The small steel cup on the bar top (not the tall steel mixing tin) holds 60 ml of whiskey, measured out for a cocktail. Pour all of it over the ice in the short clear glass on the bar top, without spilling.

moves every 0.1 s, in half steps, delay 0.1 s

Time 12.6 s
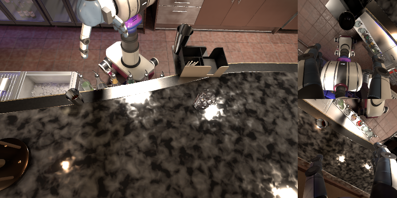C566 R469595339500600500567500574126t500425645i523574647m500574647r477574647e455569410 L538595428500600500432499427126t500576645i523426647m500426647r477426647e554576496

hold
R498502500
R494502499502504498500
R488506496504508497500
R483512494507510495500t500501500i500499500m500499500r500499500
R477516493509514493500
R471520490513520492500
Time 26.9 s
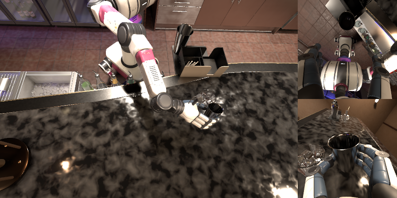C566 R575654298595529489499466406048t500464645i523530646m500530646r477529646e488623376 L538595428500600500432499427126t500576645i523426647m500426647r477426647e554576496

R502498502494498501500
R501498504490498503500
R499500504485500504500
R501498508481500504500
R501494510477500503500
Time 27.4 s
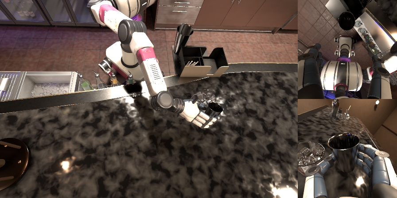C566 R575654299595530487501458409048t500464645i523530646m500530646r477529646e489621378 L538595428500600500432499427126t500576645i523426647m500426647r477426647e554576496

R501496510475500505500
R501496510473500506500
R501496510473500506500
R500494512475500505500
R500494512475500505500
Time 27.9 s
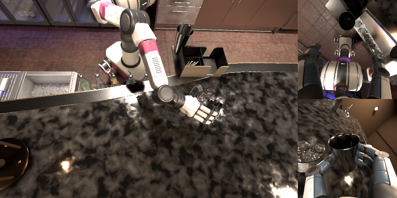C566 R575653301593530480503437422048t500464645i523530646m500529646r477529646e492614383 L538595428499600500432499427126t500576645i523426647m500426647r477426647e554576496

R500496512475500505500e515482522
R501496510479500503500
R501498510483500504500
R501500506488500502500
R501498504492500501500
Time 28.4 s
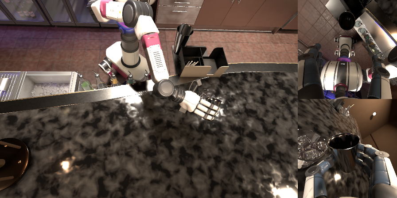C566 R575652304592529474506424436048t500463645i523530646m500529646r477529646e494609389 L538595428500600500432499427126t500576645i523426647m500426647r477426647e554576496

hold
hold
hold
hold
hold
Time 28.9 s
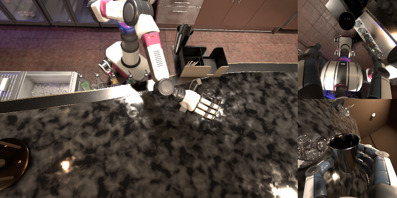C566 R575652304592528473506422438048t500463645i523530646m500529646r477529646e495608390 L538595428500600500432499427126t500576645i523426647m500426647r477426647e554576496

hold
hold
hold
hold
hold
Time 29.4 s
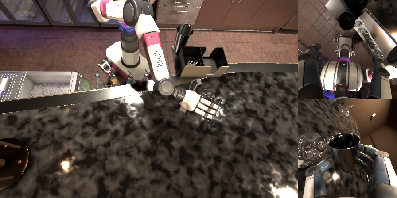C566 R575652304592528473506422438048t500463645i523530646m500529646r477529646e495608389 L538595428500600500432499427126t500576645i523426647m500426647r477426647e554576496

hold
R500500502496500501500
R499498504492500501500
R499498506490500503500
R501500506488500502500
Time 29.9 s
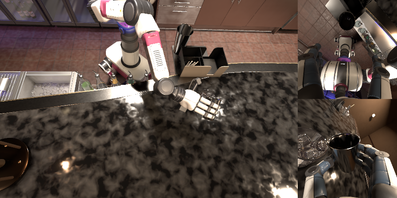C566 R575652305592528472506420441048t500463645i523530646m500529646r477529646e495607390 L538595428499600500432499427126t500576645i523426647m500426647r477426647e554576496

R501500506486500502500
R501500506486500502500
R501498504488500502500
R502498502490500503500
R502498500492500501500
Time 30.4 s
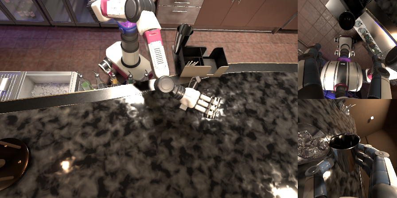C566 R576652306591526469508413451048t500463645i523530646m500529646r477529646e496606393 L538595428500600500432499427126t500576645i523426647m500426647r477426647e554576496

R500500502492500501500
R499500504492500501500
R501498504492500503500
R502498502490500503500
R500498500490500501500
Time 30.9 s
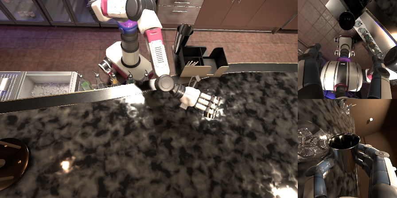C566 R576651307591525467510410458048t500463645i523530646m500529646r477529646e497606394 L538595428500600500432499427126t500576645i523426647m500426647r477426647e554576496

R498500500492500501500
R498498502492500501500
R500496502492500501500
R502498502490500503500
R502498502490500503500
